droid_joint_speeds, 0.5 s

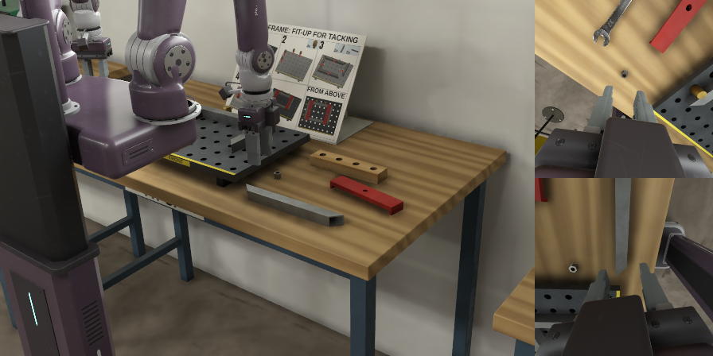R joints 8 12 44 121 7 3 62, 287 -217 982, -1 1 -100, -97 -23 1, 46. L joints 39 20 33 99 0 28 -9, 340 417 1031, 0 0 -100, 50 -87 0, 33. Torso joints 836. Base. Camera -758 -1143 1603, 68 59 -44, 63 -77 -5

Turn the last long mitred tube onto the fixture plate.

[0.12, 0.33, 0.15, -0.22, -0.25, -0.27, 0.48, 0.51, 0.00, -0.01, 0.00, 0.01, 0.00, 0.00, -0.01, 0.65, -0.002, 0.000, 0.000, 0.000]
